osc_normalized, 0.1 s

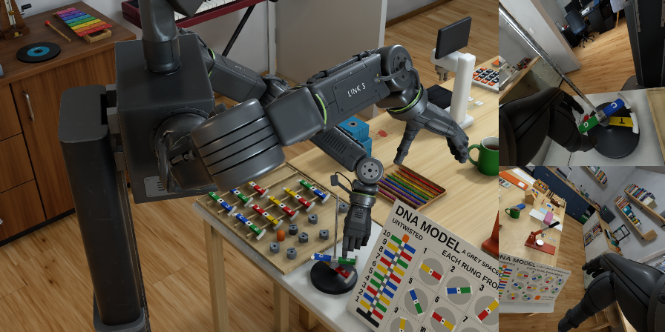R 461 -275 607, 0 0 -100, 100 0 0, 81, tips 13 -10 103, 18 89 104, 3 89 105, -11 90 102, -24 88 86. L 449 67 98, -12 6 -99, 39 92 0, 27, tips 13 -12 105, 13 -67 106, 6 -36 61, -9 -34 52, -19 -33 48. Base. Camera 28 -1148 1266, 12 80 -58, 98 -18 -4

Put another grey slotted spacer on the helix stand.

[0.000, 0.000, 0.000, 0.000, 0.000, 0.000, -1.00, 0.000, 0.000, 0.000, 0.000, 0.000, 0.000, 0.000, 0.000, 0.000, 0.000, 0.000, 0.000, 0.000, 0.000, 0.000, -0.028, 0.131, 0.005, 0.001, 0.014, -0.014, 0.32, 0.000, 0.000, 0.000, 0.000, 0.000, 0.000, 0.000, 0.001, 0.007, 0.000, -0.001, 0.008, 0.000, 0.000, 0.000, 0.000, 0.000, 0.000]
